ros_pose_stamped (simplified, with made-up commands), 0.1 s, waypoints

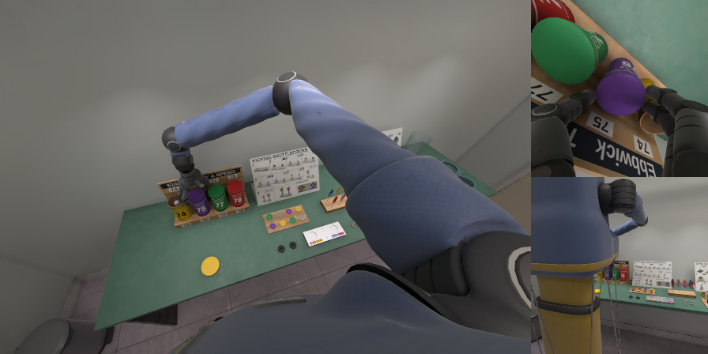R 757 154 197, 12 8 -99, -58 82 0, 81, tips 0 -51 177, 15 53 178, -15 52 178. Base. Camera 134 -26 937, 63 -20 -75, -30 -95 0
pose: {position: {x: 0.7566, y: 0.1539, z: 0.1966}, orientation: {x: -0.302, y: 0.951, z: 0.020, w: 0.068}}
gripper: {position: 0.0813}
thumb: {thumb_x: 0.0000, thumb_y: -0.0515, thumb_z: 0.1766}
index: {index_x: 0.0152, index_y: 0.0527, index_z: 0.1779}
middle: {middle_x: -0.0152, middle_y: 0.0521, middle_z: 0.1780}
base: {forward: 0.0000, left: 0.0000, turn_left: 0.000}

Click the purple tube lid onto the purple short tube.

pose: {position: {x: 0.7565, y: 0.1541, z: 0.1956}, orientation: {x: -0.305, y: 0.950, z: 0.020, w: 0.066}}
gripper: {position: 0.0850}
thumb: {thumb_x: 0.0000, thumb_y: -0.0534, thumb_z: 0.1766}
index: {index_x: 0.0152, index_y: 0.0558, index_z: 0.1779}
middle: {middle_x: -0.0152, middle_y: 0.0551, middle_z: 0.1780}
base: {forward: -0.0001, left: 0.0000, turn_left: -0.001}
